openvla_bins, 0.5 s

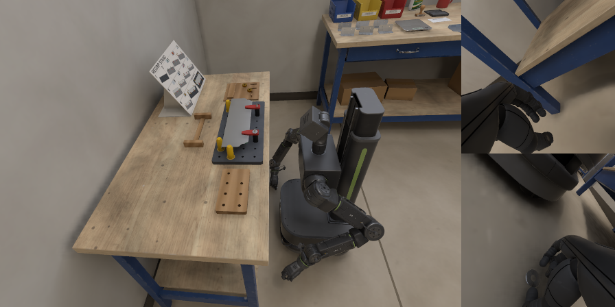R 362 269 1995, 11 73 68, -16 69 -71, 21, tips 13 16 91, 14 63 92, 5 36 62, -8 33 56, -18 33 50. L 298 636 1296, -4 78 63, 92 -21 33, 22, tips 13 -22 104, 20 -57 105, 5 -57 105, -8 -34 55, -18 -33 50. Base. Camera 1593, -11 -73 -68

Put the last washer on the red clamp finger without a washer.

128 131 129 128 128 128 68 128 128 128 128 128 128 128 128 128 128 128 128 128 128 128 128 128 128 128 128 128 69 128 128 128 128 128 128 128 128 128 128 128 128 128 128 128 128 128 128
